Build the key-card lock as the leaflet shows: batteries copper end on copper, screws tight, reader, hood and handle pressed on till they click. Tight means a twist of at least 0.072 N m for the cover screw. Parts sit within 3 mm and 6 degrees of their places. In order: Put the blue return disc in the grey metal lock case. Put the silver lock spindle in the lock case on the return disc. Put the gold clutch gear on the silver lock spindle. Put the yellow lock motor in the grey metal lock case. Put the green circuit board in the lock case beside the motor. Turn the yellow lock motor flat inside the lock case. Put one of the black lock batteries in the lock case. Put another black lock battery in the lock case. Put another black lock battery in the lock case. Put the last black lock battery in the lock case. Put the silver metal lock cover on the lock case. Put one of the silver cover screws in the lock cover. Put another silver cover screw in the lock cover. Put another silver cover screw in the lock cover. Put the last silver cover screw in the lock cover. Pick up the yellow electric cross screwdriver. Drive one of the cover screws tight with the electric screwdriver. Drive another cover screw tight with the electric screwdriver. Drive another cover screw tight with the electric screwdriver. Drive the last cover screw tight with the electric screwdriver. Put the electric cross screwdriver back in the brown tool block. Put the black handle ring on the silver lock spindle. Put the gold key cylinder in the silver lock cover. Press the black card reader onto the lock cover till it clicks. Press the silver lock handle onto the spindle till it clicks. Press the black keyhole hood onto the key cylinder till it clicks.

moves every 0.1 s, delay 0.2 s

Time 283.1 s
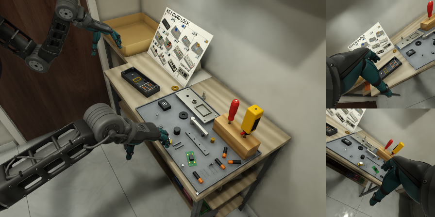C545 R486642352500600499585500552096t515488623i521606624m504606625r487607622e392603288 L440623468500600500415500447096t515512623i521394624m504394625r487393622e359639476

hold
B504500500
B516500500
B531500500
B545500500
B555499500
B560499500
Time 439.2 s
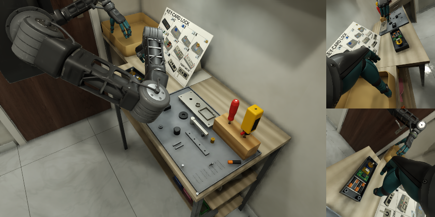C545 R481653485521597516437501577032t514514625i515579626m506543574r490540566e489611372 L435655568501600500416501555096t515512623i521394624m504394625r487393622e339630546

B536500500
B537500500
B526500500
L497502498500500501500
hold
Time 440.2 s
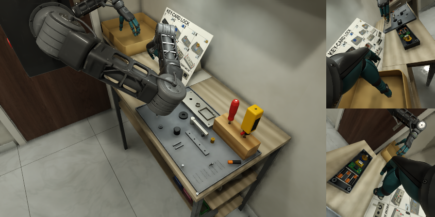C545 R493653493521597516437501577032t514514625i515579626m506543574r490540566e501611379 L448655576500600500416500555096t515512623i521394624m504394625r487393622e352630554

R511495481499503501500 L481496489
R523491462499507502500 L462492478
R528493450498508503500 L452494470
R527497450498508503500 L452499471e454501472
R529499453499508503500 L453503474e457502465
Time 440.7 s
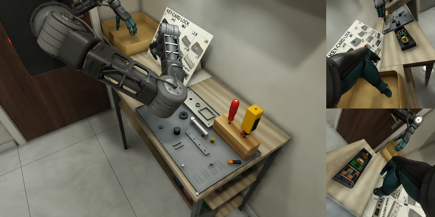C545 R499651482520597514442501581032t514514625i515579626m506543574r490540566e500607367 L438653570501600500416500555096t515512623i521394624m504394625r487393622e338629549

R529503453499508503500 L457507475500500501500
R528504452498508503500 L472506483
R529504452498508502500 L489503494
R530504453498508502500 L500500501
R529505452498508503500
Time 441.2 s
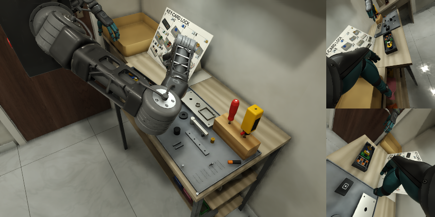C545 R514651456517598509454500589032t514514625i515579626m506543574r490540566e493596346 L418655558500600501416500555096t515512623i521394624m504394625r487393622e323630535

R527506451499508503500
R526506451499508503500
R525506450499508503500
R524507450499508503500
R522508449499508503500
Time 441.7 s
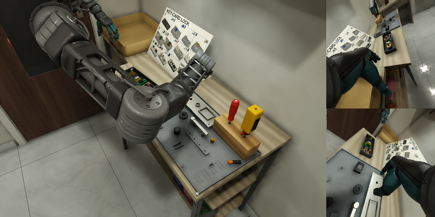C545 R528654431513599504467500594032t514514625i515579626m506543574r490540566e485584334 L418655558500600501416500555096t515512623i521394624m504394625r487393622e323630535

R520508449499508503500
R520508448499508502500
R519508447499508502500
R519508447499508503500
R520509449499508503500
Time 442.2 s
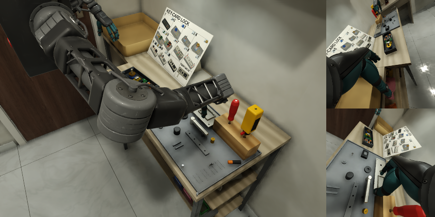C545 R539658404509600502481500598032t514514625i515579626m506543574r490540566e480573328 L418655558500600501416500555096t515512623i521394624m504394625r487393622e323630535

R523510452499508503500
R526512455499507503500
R533515462499507503500
R538516469499507502500
R535514478499505501500
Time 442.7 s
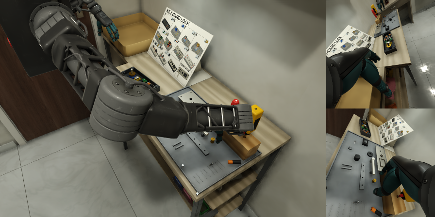C545 R553664376502600500496500600032t514514625i515579626m506543574r490540566e481577329 L418655558500600501416500555096t515512623i521394624m504394625r487393622e323630535

R527511485499504501500e515522517
R517508491
R510504495
R504502498
R502500499500501500500
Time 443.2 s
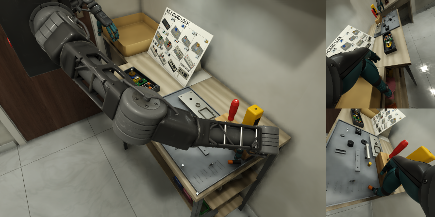C545 R565669368500600500503500600032t514514625i515579626m506543574r490540566e487588336 L418655558500600501416500555096t515512623i521394624m504394625r487393622e323630535

hold
hold
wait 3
Rt501500500i501501500m500500501
Rt500494501i502508501m499501512
Rt500485501i505517501m499511532
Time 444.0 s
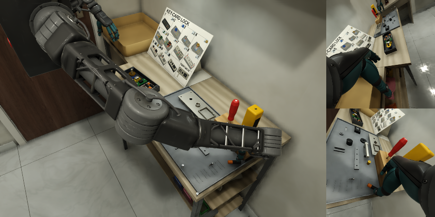C545 R566669368500600500504500600032t515514625i515580626m506543574r490540566e487588336 L418655558500600501416500555096t515512623i521394624m504394625r487393622e323630535

Rt500478499i505522499m499540546
Rt501481498i506517498m501559536
Ri504509498m501543517
Rt500496499i503503499m501525502
Rm500510500
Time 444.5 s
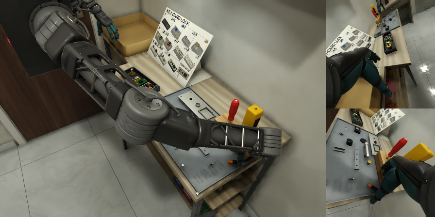C545 R566669368500600500504500600096t515489623i522604625m506596626r490540566e487588336 L418655558500600501416500555096t515512623i521394624m504394625r487393622e323630535

Rm500506499
R500501500t500508501i500492501m500494499
R500507501500499500500t500511501i500485501m500489499
R500513501t500515501i500486501m500488500
R500516501t500512500i500488500m500487500
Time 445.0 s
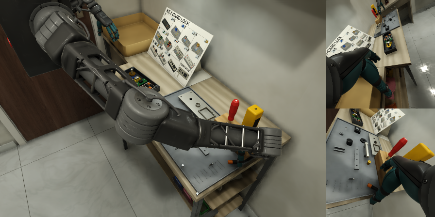C545 R566671368500600500503500600083t515497624i524594625m506597625r490540566e487589337 L418655558500600501416500555096t515512623i521394624m504394625r487393622e323630535

R500516500500499499500t500512500i500488500m500488500
R500516500t500513500i500489500m500488500
R500516500t500512500i500488500m500488500
R500517501500499500500t500510500i500488500m500488500
R501517500t500509500i500487500m500488500
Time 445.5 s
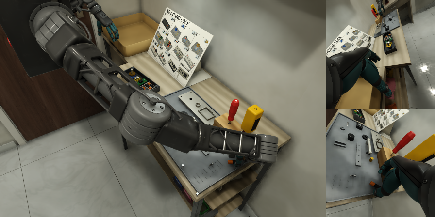C545 R566680368501600500502500600044t515517624i524575626m506577625r490540566e489594340 L418655558500600501416500555096t515512623i521394624m504394625r487393622e323630535

R501517501t500509500i500494500m500489500
R500517500t500508500i500495500m500495500
R500513500t500504500m500497500
R500508500t500500499
Rt500505499i500497499m500496499
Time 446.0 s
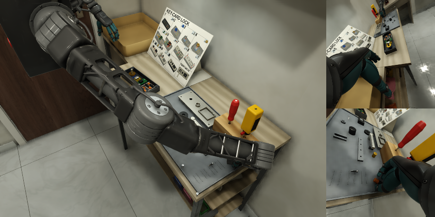C545 R566688368501600500501500600022t515528625i524564626m506565625r490540566e490600345 L418655558500600501416500555096t515512623i521394624m504394625r487393622e323630535

R500501500t500500499i500500499m501500500
Rt500505499i500498499m500498499
Rt500500501i500501501m500501501
Ri500501501
hold
R500500500t500499500
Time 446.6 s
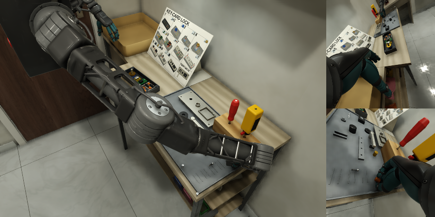C545 R566688368501600500501500600018t515531624i524563625m506564626r490540566e490600345 L418655558500600501416500555096t515512623i521394624m504394625r487393622e323630535

Rt500498500i500501500
Rt500505500i500494500m500494500
Rt500505500
Rt500505500i500494500m500494500
Rt500500499i500498500
Rt501507498i499496498m500497498
Rt501514495i499493497m500494496r500500497
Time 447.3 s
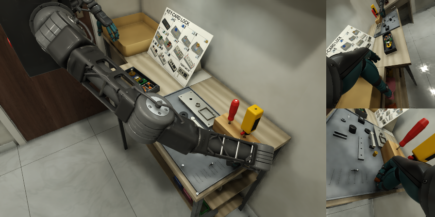C545 R566688368501600500501500600011t515532624i524559626m506559626r490540566e490600345 L418655558500600501416500555096t515512623i521394624m504394625r487393622e323630535

R500500500t502519494i498492497m499492496
R500495500t501515495i499493498m499494497r500500497
R500489500t501512497i499495498m500495498r500500497
R500480500t501511497i499494498m500495498
R500474499r500500497
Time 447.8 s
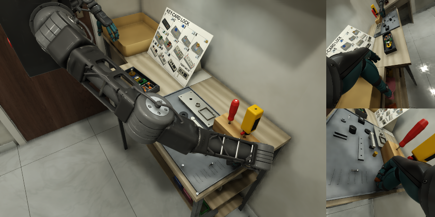C545 R566686368501600500501500600009t515534624i524558625m506558625r490540562e490599344 L418655558500600501416500555096t515512623i521394624m504394625r487393622e323630535

R500478499r500501497
R500486500
R499494501
Rr500501498
R500499500
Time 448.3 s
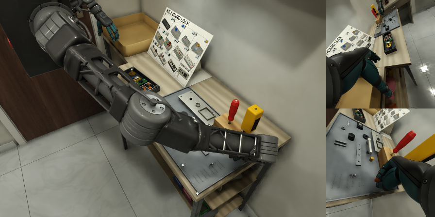C545 R566677368501600500501500600009t515534624i524558625m506558625r490541558e488593340 L418655558500600501416500555096t515512623i521394624m504394625r487393622e323630535

hold
hold
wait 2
R483496507500502500500
R464491515500505500500
R454489521500507501500t502513496m500494498r500501500
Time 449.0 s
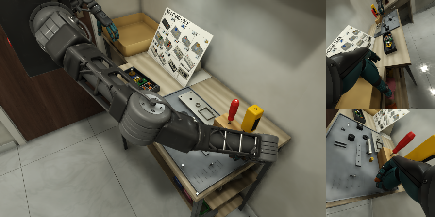C545 R566677369501600500501500600009t515534624i524558625m506558625r490542556e487591337 L418655558500600501416500555096t515512623i521394624m504394625r487393622e323630535

R454490528501508501500t502515495i499493498
R459492536501508501500t502517494i499492497m500493497
R465494542501508500500m499492496
R470496547501509500500
R472498549501509501500
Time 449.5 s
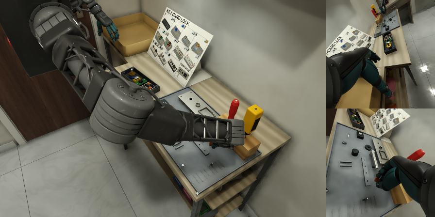C545 R543671386501600500515500599008t515535624i524558625m507558625r490543556e478572327 L418655558500600501416500555096t515512623i521394624m504394625r487393622e323630535

R473499550501509501500
R474498549500509500500
R474498547500508500500
R475498545501508501500
R475499545501508501500
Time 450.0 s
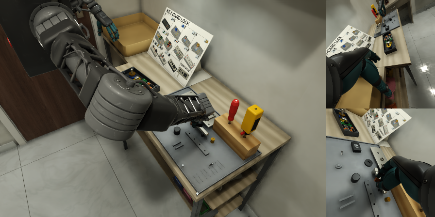C545 R530671409500600500530500595008t515535624i524558625m506558625r490543556e479573327 L418655558500600501416499555096t515512623i521394624m504394625r487393622e323630535

R473500546501508500500t502515495m500494497
R470501547501509500500m500493497e508531512
R468501546500509500500t502514495i498493498m500494497
R468500546500509500500t502516495m499493497
R466502545500510500500t502516494i498492497
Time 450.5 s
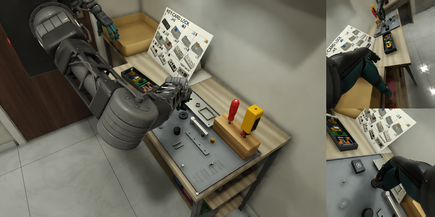C545 R513671435499600501545500589008t515535624i524558625m507558625r490543556e482588332 L418655558500600501416499555096t515512623i521394624m504394625r487393622e323630535

R465502545501510500500
R465501545501509500500
R466502544500508500500
R466503544500509500500
R465506545500509500500t501512496i499493498m500495498
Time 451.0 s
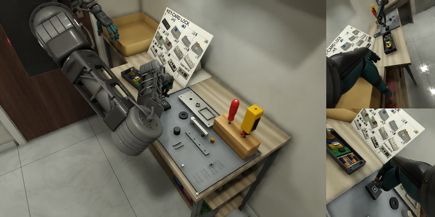C545 R497672456499600502558499581008t515535624i523558625m506558625r490543556e482615347 L418655558500600501416499555096t515512623i521394624m504394625r487393622e323630536

R465510544500508500500t501511497i499494498e486544550
R469512540500507499500e486535547
R476510531500506499500
R483508521501505500500
R490506511
